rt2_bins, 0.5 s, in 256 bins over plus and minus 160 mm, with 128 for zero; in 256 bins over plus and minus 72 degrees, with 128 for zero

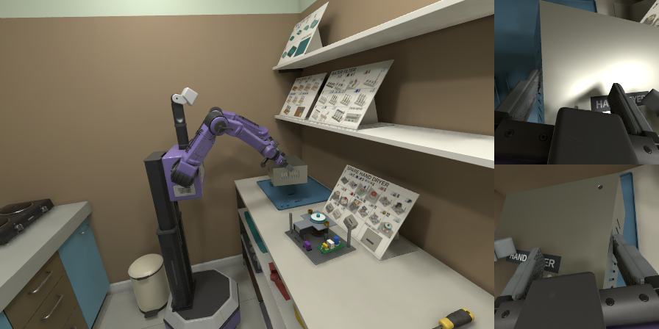R 635 -8 257, 65 43 -63, 29 -90 -32, 94. L 647 161 257, 51 -38 -77, -23 -92 30, 94. Base. Camera 285 -1268 682, 8 95 -30, 99 -11 -8

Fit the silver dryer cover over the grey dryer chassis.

0 128 128 128 128 128 128 0 128 128 128 128 128 128 1 112 128 122
